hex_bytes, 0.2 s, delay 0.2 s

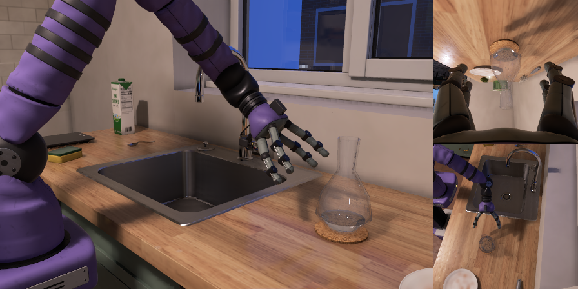R 171 221 760, 56 67 -48, 65 0 76, 126, tips 19 -74 146, 18 74 146, -18 74 146, -18 -75 146. Camera 1250, 0 23 97, 100 0 0

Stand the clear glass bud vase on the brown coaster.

7F77FC762800800800000800800800800800800800800800800800800
